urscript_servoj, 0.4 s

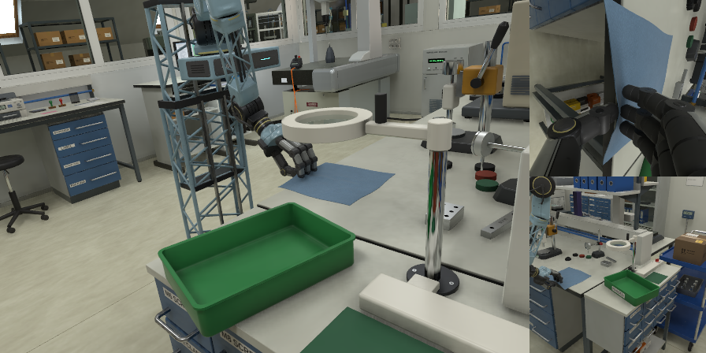R joints 37 66 10 138 -19 -67 -22, 563 -138 16, 75 1 -66, 66 1 75, 0, tips 0 -10 174, 30 15 178, 0 13 176, -30 15 178. Torso joints 679. Camera 1261 -944 407, -69 64 -35, 71 70 -11
servoj([0.6421, 1.1553, 0.1711, 2.4143, -0.3371, -1.1625, -0.3846])
rq_move(255)
set_thumb([0.000, -0.010, 0.174])
set_index([0.030, 0.015, 0.178])
set_middle([0.000, 0.013, 0.176])
set_ring([-0.030, 0.015, 0.178])
set_torso([0.679])

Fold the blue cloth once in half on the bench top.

servoj([0.5391, 0.9741, 0.1700, 2.3709, -0.1636, -0.6884, -0.3324])
set_thumb([0.000, -0.004, 0.171])
set_middle([0.000, 0.006, 0.173])
set_ring([-0.030, 0.015, 0.179])
